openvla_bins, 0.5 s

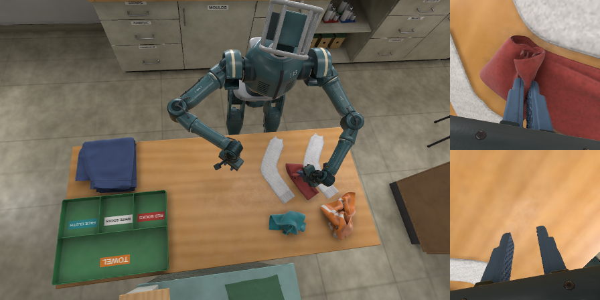R 20 78 1231, -8 39 92, -79 -59 18, 30. L 418 131 1379, -30 -3 95, 44 89 16, 6. Base. Camera 1323, 8 -38 -92

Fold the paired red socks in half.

128 128 128 128 128 128 70 128 128 128 128 127 129 55 128 128 128
